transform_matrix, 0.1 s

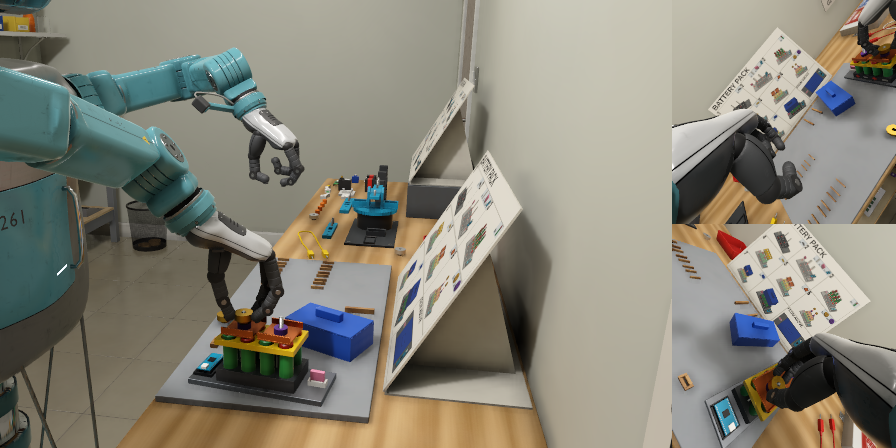R 479 -66 110, 0 0 -100, 95 32 0, 19, tips 16 29 125, 24 62 126, 6 63 126. L 436 266 198, -1 0 -100, -97 25 1, 12, tips 18 -28 107, 18 -66 108, 6 -44 74. Camera 700 -760 442, -14 95 -28, 99 15 2
right matrix: -0.322 0.947 0.003 0.479 0.947 0.322 -0.004 -0.066 -0.005 0.001 -1.000 0.110; gripper: 0.019; thumb: 0.016 0.029 0.125; index: 0.024 0.062 0.126; middle: 0.006 0.063 0.126
left matrix: -0.248 -0.969 -0.007 0.436 -0.969 0.248 0.003 0.266 -0.002 0.007 -1.000 0.198; gripper: 0.012; thumb: 0.018 -0.028 0.107; index: 0.018 -0.066 0.108; middle: 0.006 -0.044 0.074

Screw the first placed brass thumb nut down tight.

right matrix: -0.378 0.926 -0.001 0.478 0.926 0.378 0.001 -0.065 0.002 -0.001 -1.000 0.111; gripper: 0.002; thumb: 0.016 0.041 0.122; index: 0.023 0.058 0.124; middle: 0.006 0.058 0.124
left matrix: -0.248 -0.969 -0.007 0.437 -0.969 0.248 0.004 0.266 -0.002 0.008 -1.000 0.198; index: 0.018 -0.065 0.108
